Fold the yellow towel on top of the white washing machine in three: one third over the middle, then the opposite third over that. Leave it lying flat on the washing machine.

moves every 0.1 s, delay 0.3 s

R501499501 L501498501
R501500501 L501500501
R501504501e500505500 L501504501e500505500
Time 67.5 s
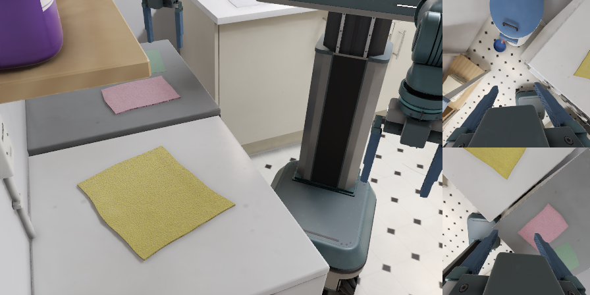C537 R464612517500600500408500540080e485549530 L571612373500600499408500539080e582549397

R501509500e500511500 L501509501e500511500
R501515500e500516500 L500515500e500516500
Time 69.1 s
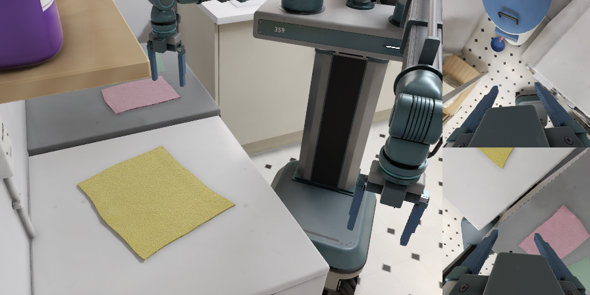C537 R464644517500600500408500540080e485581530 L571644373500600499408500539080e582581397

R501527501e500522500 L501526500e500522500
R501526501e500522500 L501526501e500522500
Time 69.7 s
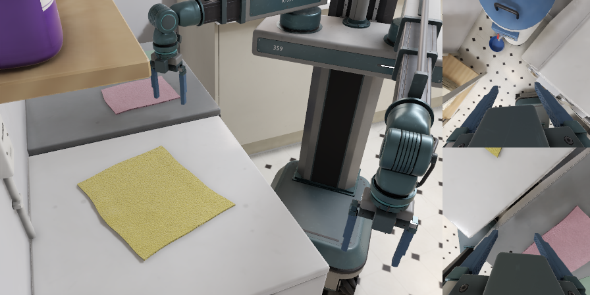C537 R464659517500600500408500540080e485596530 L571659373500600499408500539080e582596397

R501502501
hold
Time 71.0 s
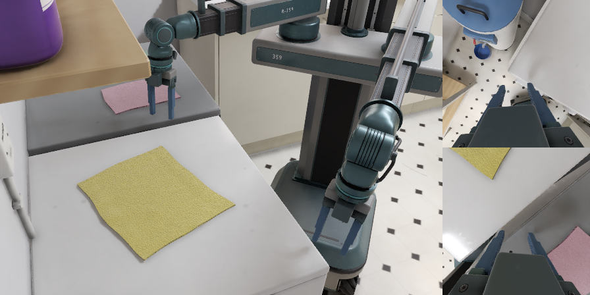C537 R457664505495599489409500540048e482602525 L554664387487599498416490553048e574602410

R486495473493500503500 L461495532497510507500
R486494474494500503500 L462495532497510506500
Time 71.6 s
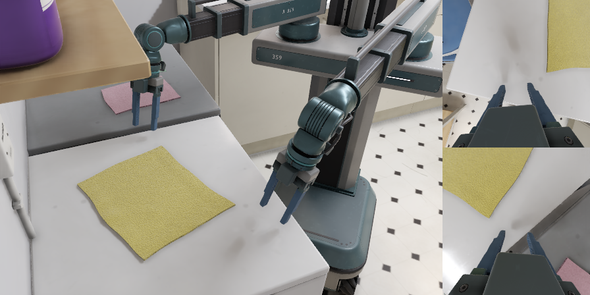C537 R446662486487595473409499541048e475602516 L525662409470595496434482573048e558602433

R485496474497500502500 L462496532496509503500
R485496474498500501500 L462496532496510502500
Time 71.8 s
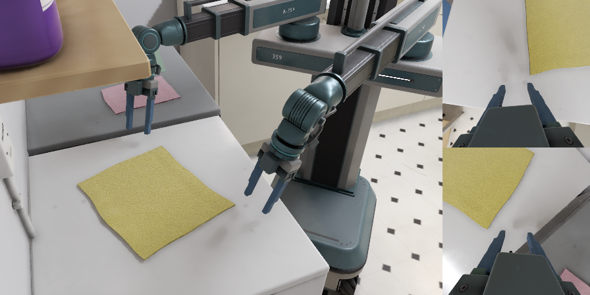C537 R443661482486594470409499542048e473602514 L518661414467594496439482577048e556602436

R486496474498500501500 L462496531497510502500
R486496474 L462497531497509501500
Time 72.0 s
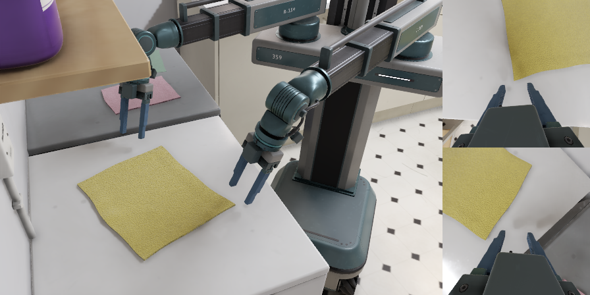C537 R440660476485593468409499542048e471602510 L510660421465593495445483582048e550602443

R486497474499501500500 L462497532496509501500
R486498474 L462498532496509500500
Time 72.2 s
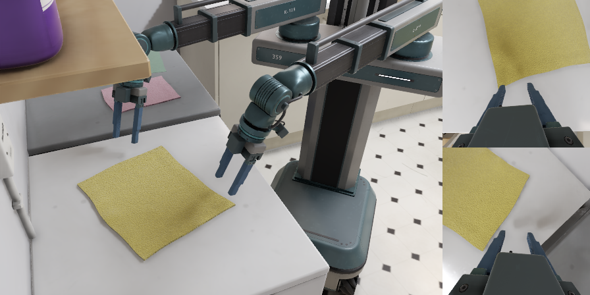C537 R436660468484593466409499542048e466602503 L499660430463593495453486587048e540602451

R486498474 L463499531496509500500
R486498474500500500500 L462499531497510500500
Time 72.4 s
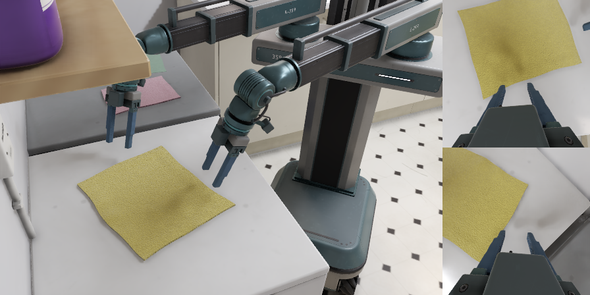C537 R433660463483592466409499542048e462601497 L490660437462592495459488590048e532601457

R486499474 L462499532497510499500
R486499474501501499500 L462499531496509499500
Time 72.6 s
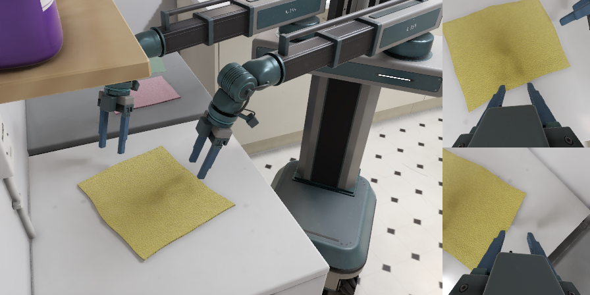C537 R430660458483592466410500543048e461601495 L484660442462592495464490593048e528601459

R487499475 L464499530496509499500
R489499479501500500500 L470499526497508498500
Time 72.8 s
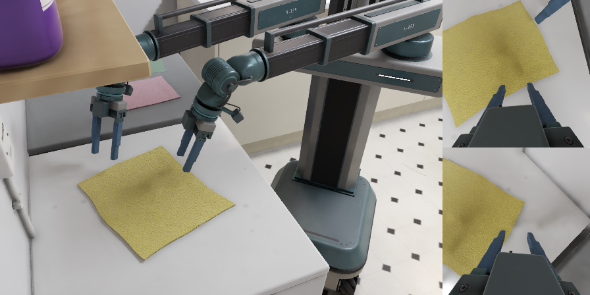C537 R427660452483592465410500543048e457602489 L475660448462592496471493595048e521602465

R491498484501500500500 L476499521498506499500
R494498488 L483498515499504499500
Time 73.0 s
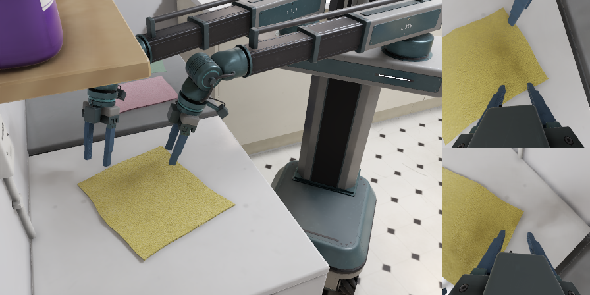C537 R423660446484593466410500543048e453602483 L466660455463593495477496597048e512602470

R497498491501500500500 L488498511499503500500
R499498496 L495498506500502500500
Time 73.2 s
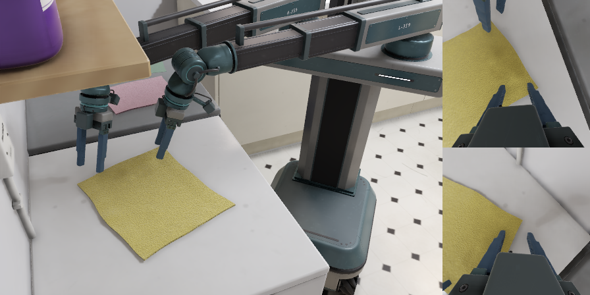C537 R420661441484593468410500543048e449602476 L458661462465593495484499599048e502602476

L499498502
R501497501
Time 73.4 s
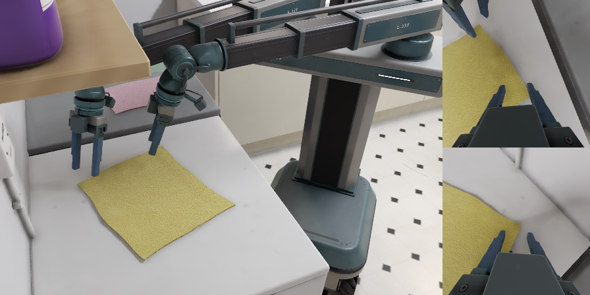C537 R419661439485593468410500543048e448602475 L455661465465594496487500599048e500602477

hold
hold
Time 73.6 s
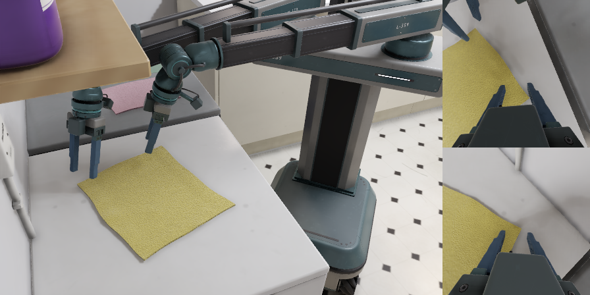C537 R418661437485594469410500543048e448602473 L453661466465594496488500599048e498602478

hold
hold
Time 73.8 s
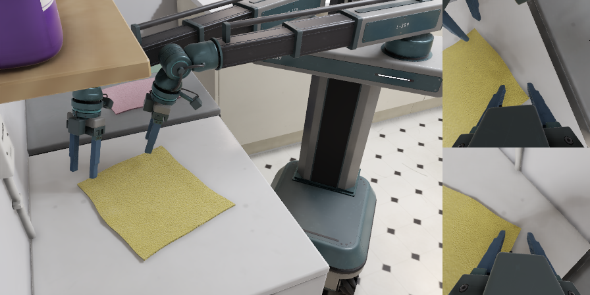C537 R418661438485594468410500543048e448602473 L453661466465594496488500599048e498602478

R501498500
L502499501
R501499500
R501500500 L501500500
R501500500 L501501500
R501501501 L501501500
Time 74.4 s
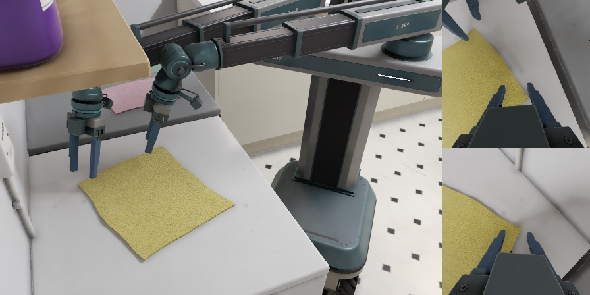C537 R418661437485594468410500543048e447602473 L453661466465594496488500599048e499602478

R502501501 L501501501
R501501501 L501502501
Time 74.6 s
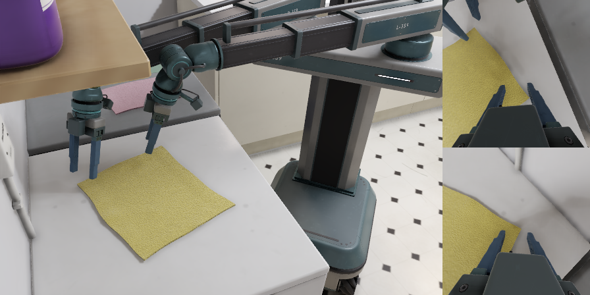C537 R418661437485594469410500543048e447602473 L453661466465594496488500599048e499602478

R501501500 L501502501
R501502500 L501502500
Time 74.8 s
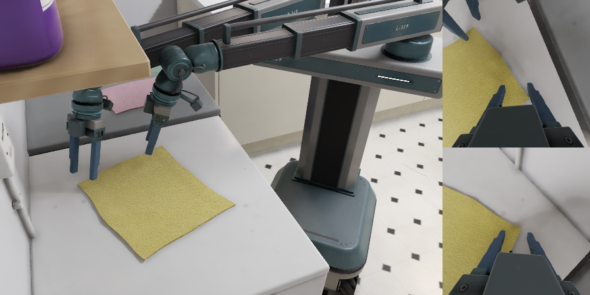C537 R418662437485594469410500543048e447603473 L453662466465594496488500599048e499603478

R501502500 L501502500
R501502500 L501503500
